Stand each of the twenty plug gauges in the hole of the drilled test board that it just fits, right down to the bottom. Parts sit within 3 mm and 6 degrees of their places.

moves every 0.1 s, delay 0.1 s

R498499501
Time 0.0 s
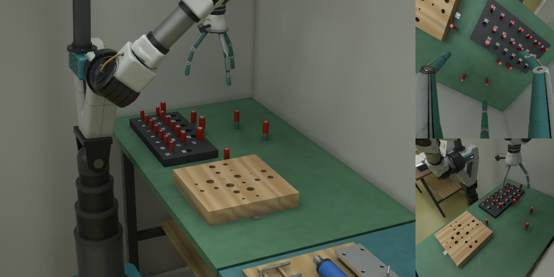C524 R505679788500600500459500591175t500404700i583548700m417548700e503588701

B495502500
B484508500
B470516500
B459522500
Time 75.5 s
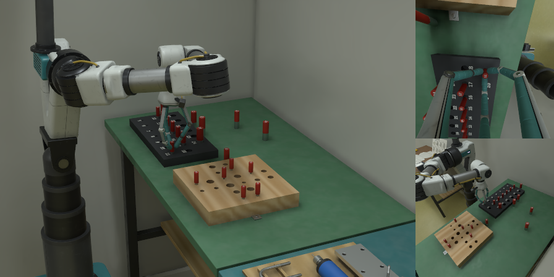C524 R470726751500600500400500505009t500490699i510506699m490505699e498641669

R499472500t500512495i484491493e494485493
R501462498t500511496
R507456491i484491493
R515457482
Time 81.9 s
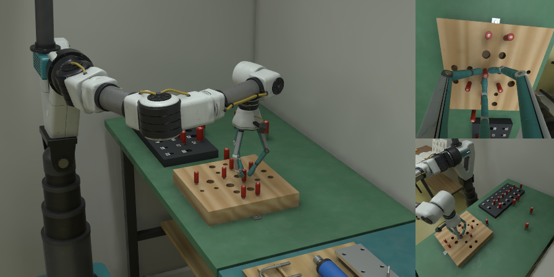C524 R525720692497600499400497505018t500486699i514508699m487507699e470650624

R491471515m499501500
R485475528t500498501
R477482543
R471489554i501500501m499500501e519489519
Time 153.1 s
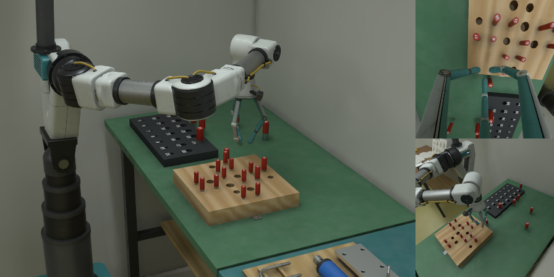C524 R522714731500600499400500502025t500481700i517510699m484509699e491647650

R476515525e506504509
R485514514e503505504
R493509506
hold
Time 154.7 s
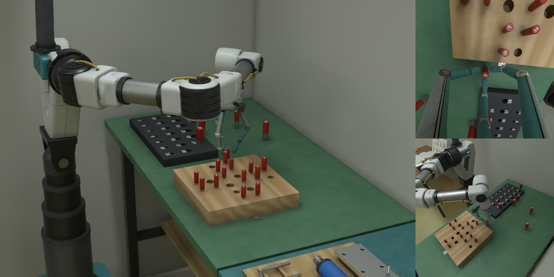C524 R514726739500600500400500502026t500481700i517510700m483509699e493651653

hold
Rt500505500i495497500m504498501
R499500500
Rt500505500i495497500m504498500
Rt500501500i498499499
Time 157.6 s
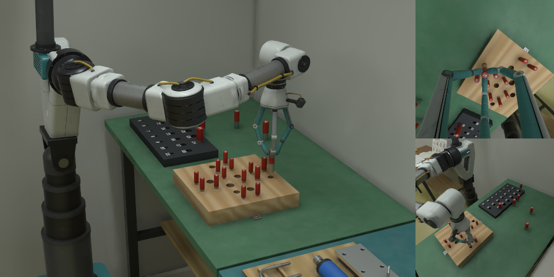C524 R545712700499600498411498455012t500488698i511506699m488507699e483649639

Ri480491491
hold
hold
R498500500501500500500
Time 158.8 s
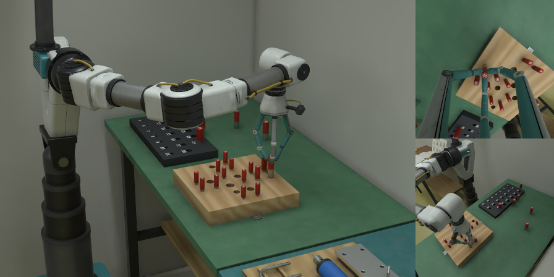C524 R545716700499600500411499454012t500488698i510506698m488507699e482649638

Re500501500
R499498501
hold
hold
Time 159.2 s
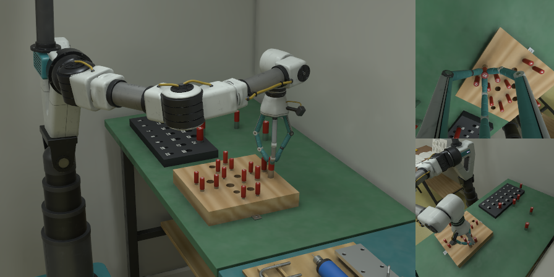C524 R545716700499600500411499455012t500488698i510506698m488507699e482649638

hold
Rt500513496i481490492m520488491
R498498500
R498502500
R498506501
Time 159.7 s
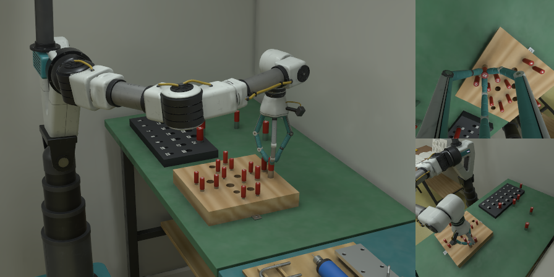C524 R545717700499600500411499455012t500488698i510506698m488507699e482649637

R498508501
R499508501
R499507500
R499505500
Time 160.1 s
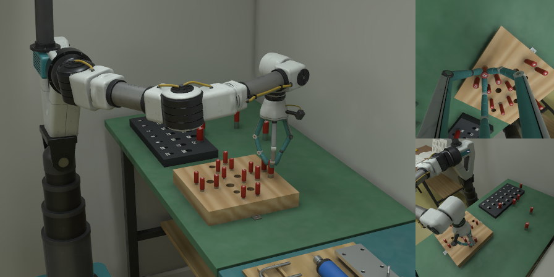C524 R545720700499600500411499455012t500488698i510506698m488507699e482650637

R498503500
R498500501
hold
hold
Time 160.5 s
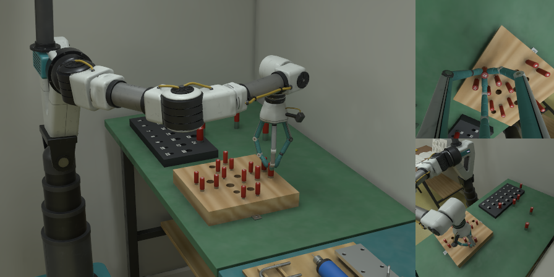C524 R545721700499600500411499455012t500488698i510506698m488507699e482651637

Rt500510497i486492495m516491494
Rt500503499i495497498m505497498
Rt500499500i501500500m499500500
R499498501t500499500i501501500m499501500
Rt500498500i501501500m499501500
R499497500t500498500i501501500m498501500
R498492500t500497500i502502500m497501500
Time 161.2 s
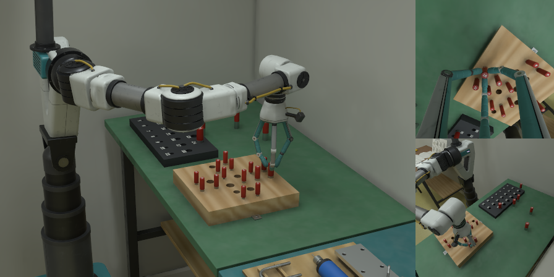C524 R545721700499600500411499454019t500485699i513508699m485508699e482651637

R498485501m498501500
R498477504t500498500i503501500
R497473509t500498500i502501500
R495474523t500498500i502501500
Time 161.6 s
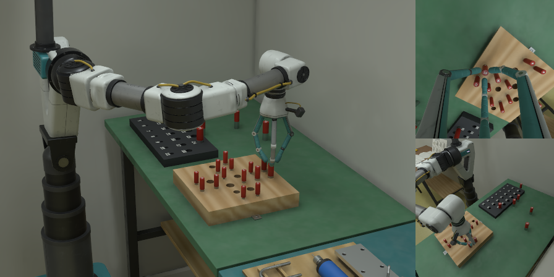C524 R545714702499600500411499455024t500482699i516509699m484509699e483649638

R493478539m499501500
R490485555
R489492564t500499501i501500500
R487497568e524494539
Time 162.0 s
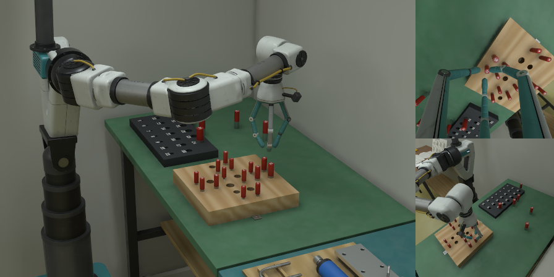C524 R543710716499600500411499455026t500481699i517510699m483510699e489647647

R487498569
R487498569
R488498569
R488498569
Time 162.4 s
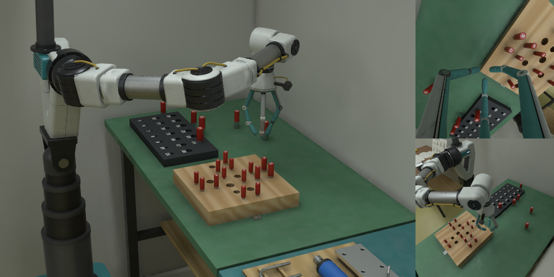C524 R539709739499600499411499455027t500480700i517510699m483510699e496645662

R487499569
R487499570
R487499570
R488499569
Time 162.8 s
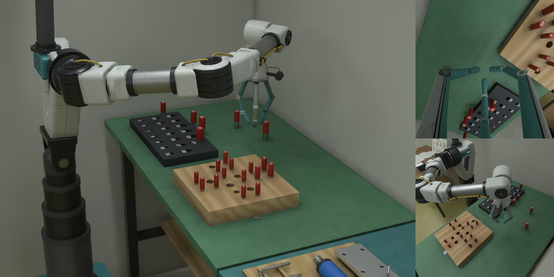C524 R535709762499600500411499455027t500480700i517510699m483510699e502644680

R488499569e507497559
R488500569e503496558
R487500569e500497560
R487502569501500498500
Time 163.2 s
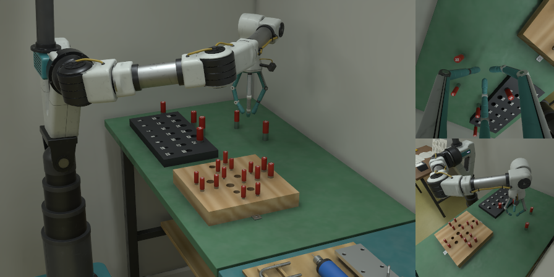C524 R531710785499600499411499455027t500480700i517510699m483510699e503643701

R487505569
R488508568
R488511566
R489514558
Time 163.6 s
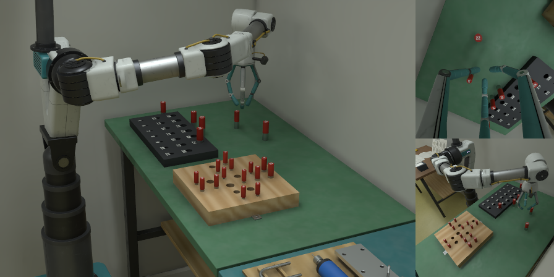C524 R527713810500600500411499454027t500480700i517510699m483510699e500644723

R491517547
R494516530
R496514516
R498509506
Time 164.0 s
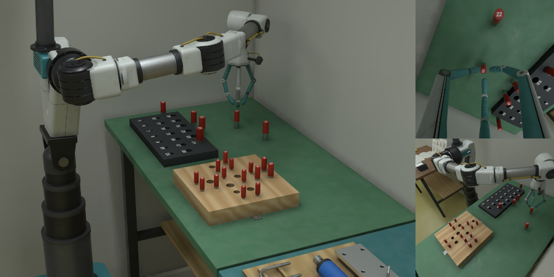C524 R525718820500600500411500455027t500480700i517510699m483510699e496647735

hold
hold
hold
R499503500
R499508501
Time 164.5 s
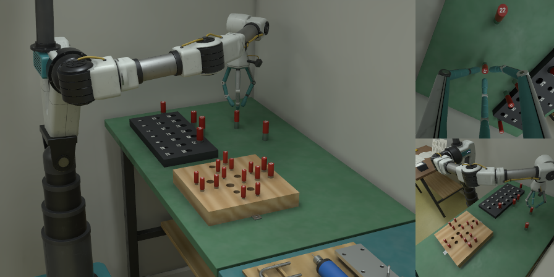C524 R525720820500600500411500454027t500480700i517510699m483510699e496648735

R499516501
R499521501
R498520500
R498515500
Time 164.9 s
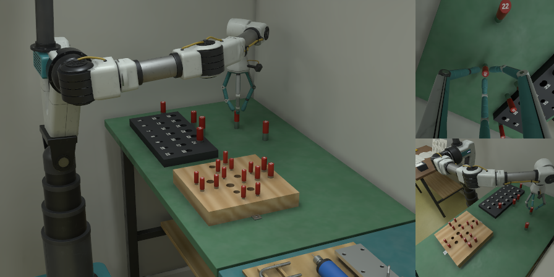C524 R525726821500600500411500454027t500480700i517510699m483510699e496651735

hold
hold
R499500500
hold
hold
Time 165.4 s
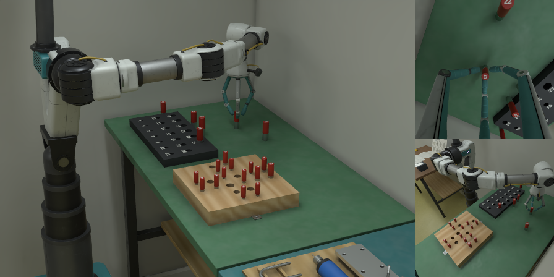C524 R525728820500600500411500454027t500480700i517510699m483510699e497652735

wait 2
R498500501t500503500i498499500m502499500
Rt500506500i496498500m504498500
hold
Rt500505500i496498500m504498500
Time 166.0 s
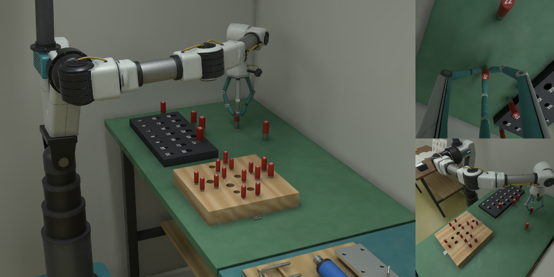C524 R525728821500600500411500454019t500485700i514508699m486508699e496652735

Ri496498500m504498500
R499498500t500502499i498499499m502499499
R499493500t500508497i491495496m510494496
R499485500t500514495i484491493m517490493
R498470500t500515494i481489492m520489491
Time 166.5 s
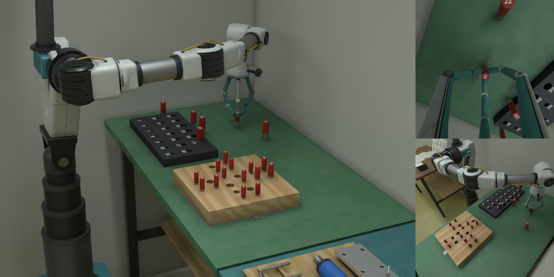C524 R525727821500600500411500454015t500488699i512507699m487507699e497652735

R498457498t500515494i480489492m521488491
R498449490
R497449480i480488491
R497453465499501500500t500513495
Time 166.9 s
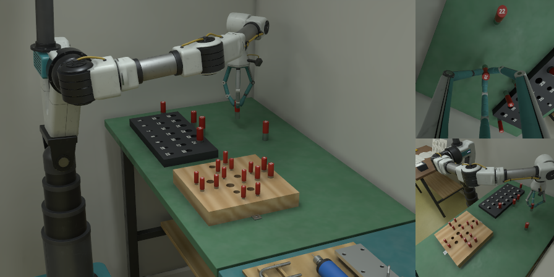C524 R525712818500600500411501455013t500490698i512507699m488507699e497644732

R496458454
R495467443499501501500
R495476437500501501500
R495485433
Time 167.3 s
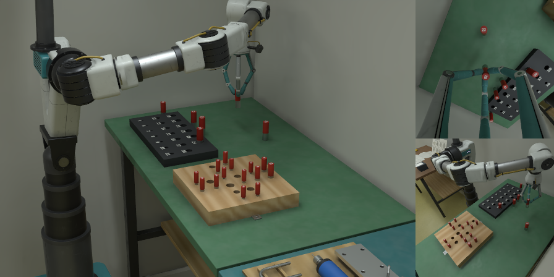C524 R524701801500600500410501455013t500490698i512507698m488507699e501638715

R495492432499502501500
R494496431
R494498432
R495499432499502501500
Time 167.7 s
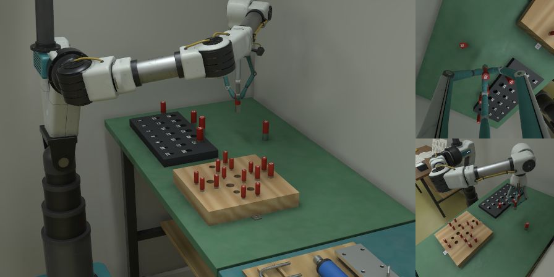C524 R524699780500600500410500457013t500490698i512507698m488507699e502638692

R495499432
R495499431499502501500e486504435
R494498431i480489492m521489491e483503437
R494498431499502500500
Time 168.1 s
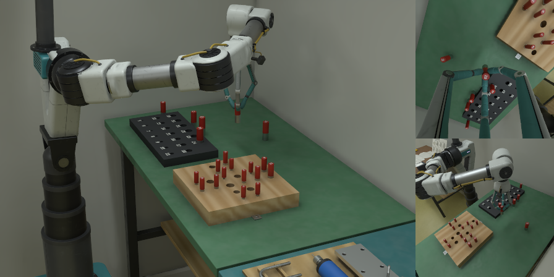C524 R523699754500600500409500459013t500490698i512507698m488507699e499640670

R494498432
R494499432499502501500
R495499432
R495499431499502501500
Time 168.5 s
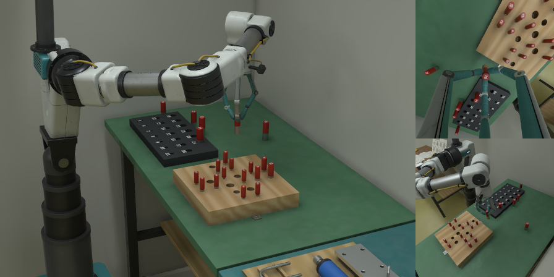C524 R521699731500600500408499461013t500490698i512507699m488507699e490642650

R495498431
R495498431i479490491
R495498432499501500500
R494500432
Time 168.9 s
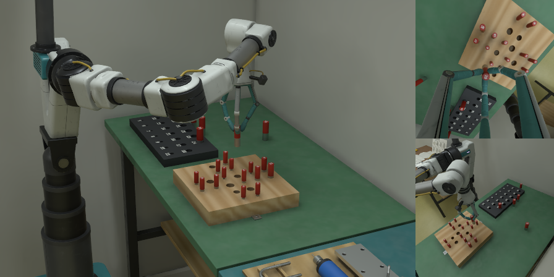C524 R521699711499600499408499462013t500490698i512507698m488507699e478646633

R494503433499502500500
R494511435
R495520441
R496529454
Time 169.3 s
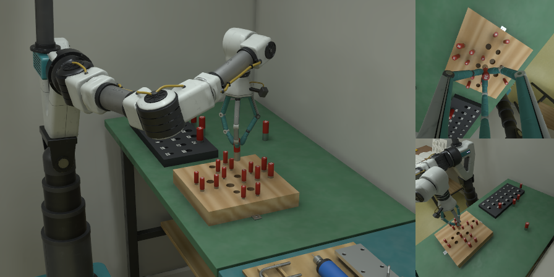C524 R520701688499600499407499463013t500490698i512507698m488507699e465651620

R497533468499501500500i479489491m522489490
R498529483
R498521493
R499511499499500500500
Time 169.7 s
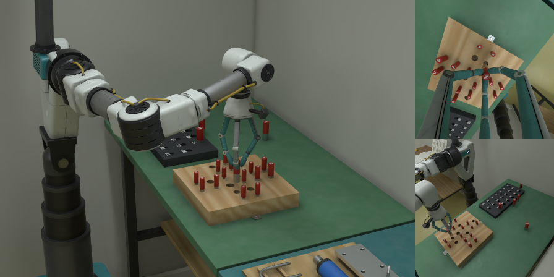C524 R519713677499600499407499464013t500490698i512507698m488507699e458654616

hold
R499500501
hold
hold
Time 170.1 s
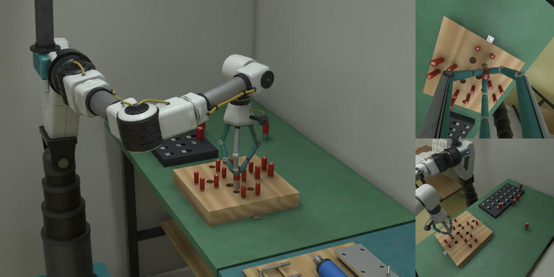C524 R519714677499600498407498464013t500490698i512507698m488507699e458654616

R499501500501500501500
R500503500502500502500
R500505500
R500506501t500512496
R499505501
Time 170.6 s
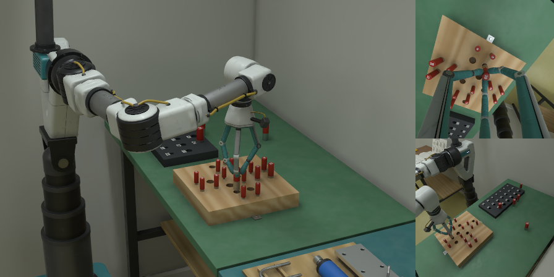C524 R520716677497600500407497464013t500490698i512507698m488507699e458654616

R499504501
R499504501
R499503501
R498502501
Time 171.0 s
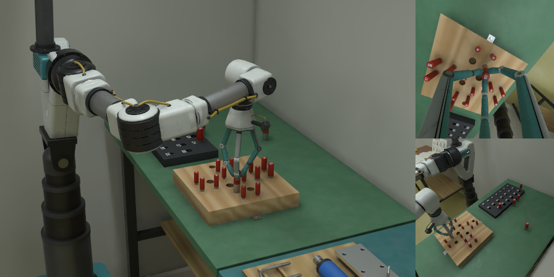C524 R520718677497600500407497464013t500490698i512507698m488507699e458655616

hold
hold
hold
R499502501
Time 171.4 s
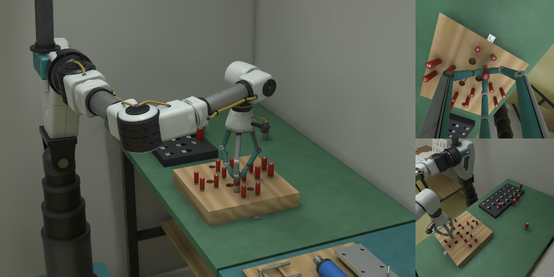C524 R520718677497600500407497464013t500490698i512507698m488507699e458655616

R499505500
R499508500m523490490
R498509500
R498508501
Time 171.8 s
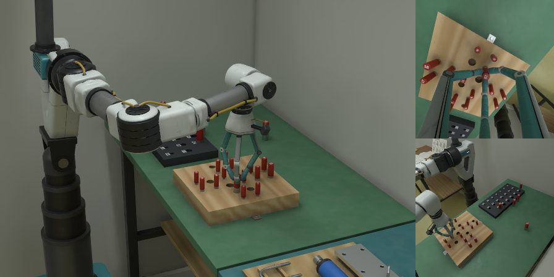C524 R520721677497600500407497464013t500490698i512507698m488508699e458655616

R498506501
hold
hold
hold
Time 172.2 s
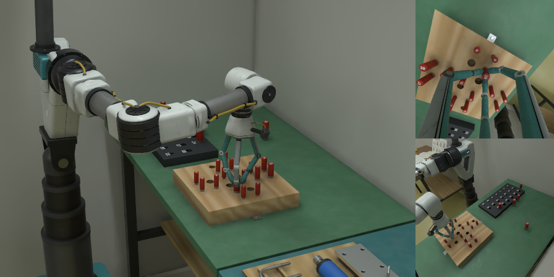C524 R520723677497600500407497464016t500488698i513508699m487508700e458655616

Rt500506498i489495496m511495496
R499498500t500499500i500500501m500500501
Ri501500500m499500500
Rt500499500i501501500m499501500
R499499501t500498500i502501499m499501499
R499498501t500497500i502501500m498501500
R499492501t500496500i503502500m497502500
R498485501t500498500i501501500
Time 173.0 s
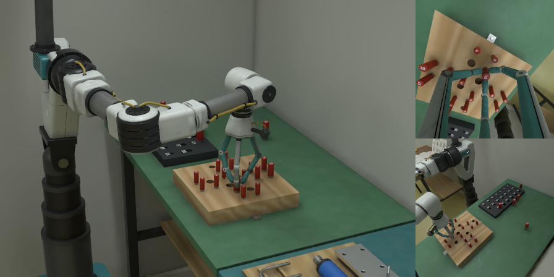C524 R520723677497600500407497464021t500486699i515509699m485509699e458655616

R498477502t500496500i501501500m499500500
R497472505
R493471516t500497501i501500501
R488474530t500498501m499500500
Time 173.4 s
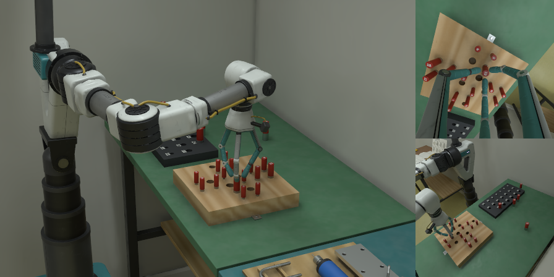C524 R519715678497600500407497464026t500481699i516510699m483510699e459654616

R482482546
R478489557
R476495564
R475497566
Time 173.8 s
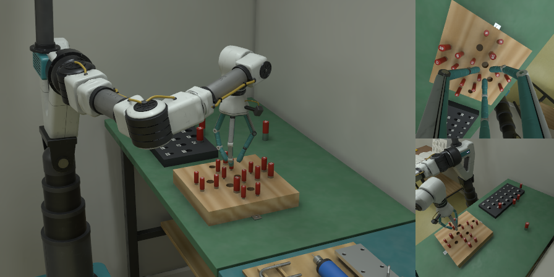C524 R514710692497600499407497464028t500480700i517510700m482510699e467653622

R475499567
R474499566
R474499566
R474498566
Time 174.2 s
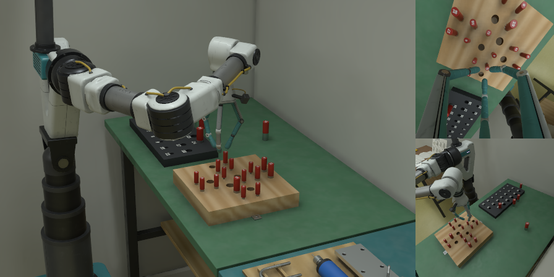C524 R505710717497600499407497464028t500480700i517510700m482510699e480652635

R474499566501500499500e532475544
R474499566e529472546
R475498565e528475551
R474498565e528488556
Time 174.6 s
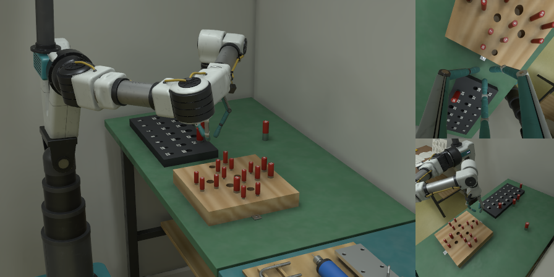C524 R497710736498600499407498464028t500480700i517510700m482510699e492644652

R475499566e526492558
R475499566e523493562
R475499566e519492564
R474499566
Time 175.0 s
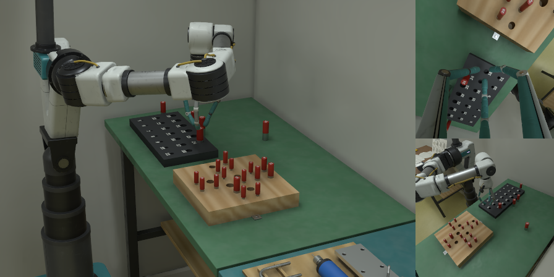C524 R489710758498600499407498464028t500480700i517510700m482510699e500641674

R474499566501500499500
R474499566
R475499566
R475499566
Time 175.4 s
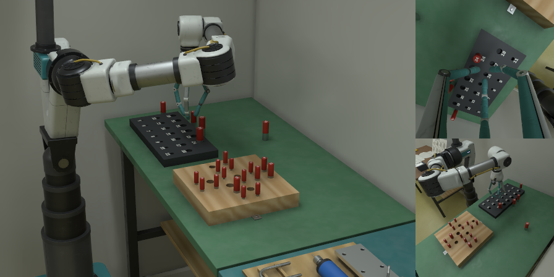C524 R481710780499600499407499464028t500480700i517510700m482510699e503639697

R474499566
R474499565
R474500566501500499500
R475501565
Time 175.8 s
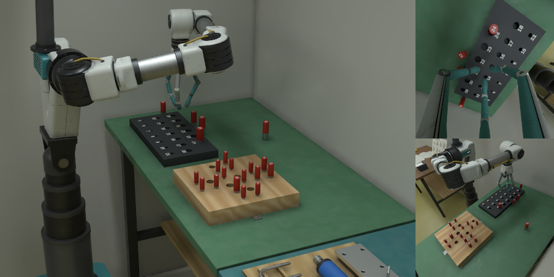C524 R472710804499600499407499464028t500480700i517510700m482510699e500638721

R475503566
R475505565
R475509564
R475511562501500499500
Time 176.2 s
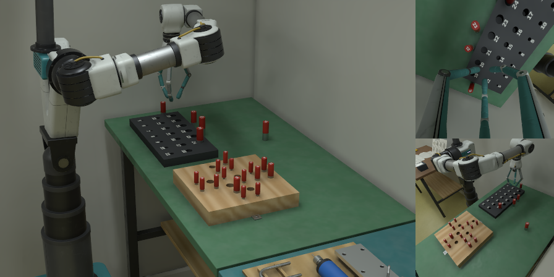C524 R463712826499600499407499464028t500480700i517510700m482510699e492639742

R478514554
R482516545
R488517529
R494515516
